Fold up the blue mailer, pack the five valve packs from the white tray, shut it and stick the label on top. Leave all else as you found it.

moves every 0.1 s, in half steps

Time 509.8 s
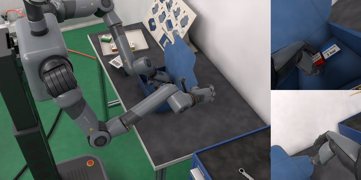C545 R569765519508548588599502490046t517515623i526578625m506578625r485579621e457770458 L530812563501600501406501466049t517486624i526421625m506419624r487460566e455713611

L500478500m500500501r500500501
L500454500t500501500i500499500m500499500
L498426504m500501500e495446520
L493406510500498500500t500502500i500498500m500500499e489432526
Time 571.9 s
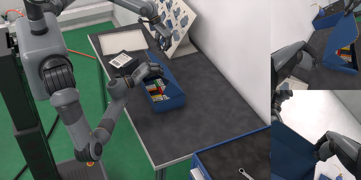C545 R522758542587538532536407512000t516535623i524550625m506552623r487552621e450765436 L530771599493598484415502553004t517462623i525441624m506442624r487460566e430699635

L544516453509534496500e564524458
Re503502499 L540518448508536493500e560522457
L531520439508536493500e551522457
Rt504520493 L517524423507534495500e543522459
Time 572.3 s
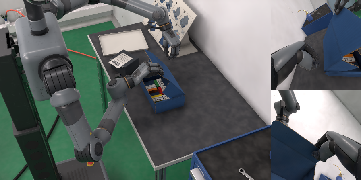C545 R522758542587538532536407512000t517535623i524550625m506552623r487552621e450765436 L539776588493599492433501574006t517464624i524442625m506442625r487460567e443705625

L504524421505528494500e534516468
L496524433503522495500
L495514457502514496500
L497506480
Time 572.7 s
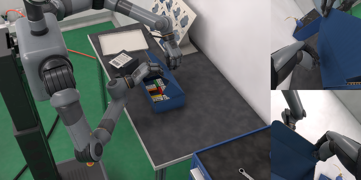C545 R522758542587538532536407512000t517535623i524550625m506552623r487552621e450766436 L539780574495600496447501584006t517464624i524442625m506442625r487460567e449708620

hold
hold
hold
hold
R498502499501500494500
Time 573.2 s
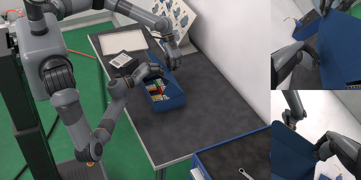C545 R522758542587537532535407512000t517535623i524551625m506552623r487552621e450766436 L539780573495600496447501585006t517464624i524442625m506442625r487460567e449708620

R496508498504502488500
R492512498507502481500
R492516498508500479500
R495518497508500479500
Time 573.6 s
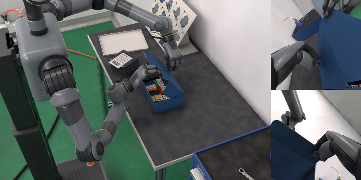C545 R520760541591524533523403507000t517535623i524551625m506552623r487552621e452765436 L539780573495600496447501585006t517464624i524442625m506442625r487460567e449708620

R495520497507500481500
R498520499506500483500
R500522500505500487500
R503524499504500488500
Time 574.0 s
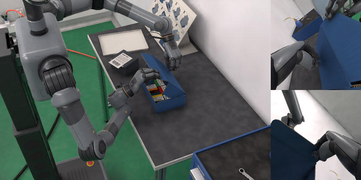C545 R519763541593513534512401503000t517536623i524551625m506552623r487552622e454765438 L539780573495600496447501585006t517464624i524442625m506442625r487460567e449708620

R502522501503500490500
R502520501503500490500
R502520501503500490500
R502520501
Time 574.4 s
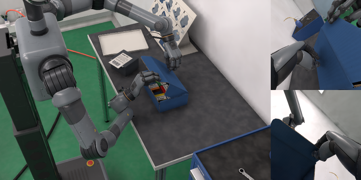C545 R519767541594505535505400501000t517536623i524551625m506552623r487552622e455765440 L539780573495600496447501585006t517464624i524442625m506442625r487460567e449708620

R502520501502502496500
R504516500502502496500
R504512500
R506508501t502518493i499487494r500495498
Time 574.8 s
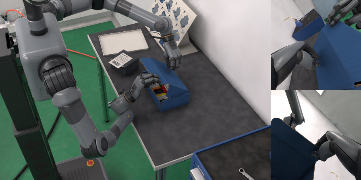C545 R519769541594503534504400501000t517537623i524551625m506553623r487553622e456766441 L539780573495600496447501585006t517464624i524442625m506442625r487460567e449708620

hold
hold
hold
R499500497499500502500
R495496497498500504500
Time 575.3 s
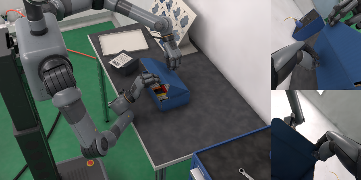C545 R519770541594504534504400501000t517537623i524551625m506553623r487553622e455766441 L539780573495600496447501585006t517464624i524442625m506442625r487460567e449708620

R489488495498500508500
R482482491497500510500 L499500497
R479480489497500510500 L499502493
R479480489498498508500 L500508487
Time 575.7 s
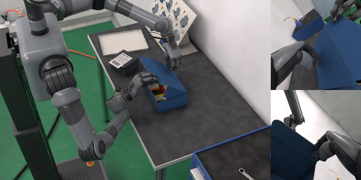C545 R516767539593512534511401504000t517536623i524551625m506552623r487552622e453765437 L539781573495600496447501585006t517464624i524442625m506442625r487460567e449708620

R479482492498498508500 L502516479
R479482492497498510500 L504522471
R479482492497498510500 L504522471501498498500
R478480491496498507500 L501520471
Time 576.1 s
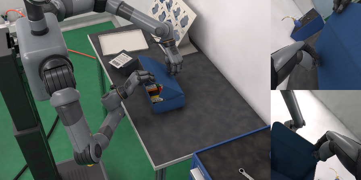C545 R512763538592520535519402506000t517536623i524551625m506552622r487551621e449764432 L540785567495600496446501584006t517464624i524443625m506442625r487460567e451710617

R480484495496498507500 L501516476501500498500
R487490495 L500512482501500498500
R495494497 L501506489
R498498499500500500500
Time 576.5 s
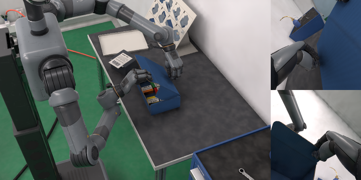C545 R509761537590524535523403508000t517536623i524551625m506552622r487551621e447763430 L540788563496600496446501584006t517464624i524443625m506442625r487460567e452711615

hold
hold
hold
hold
R498498499 L497500501
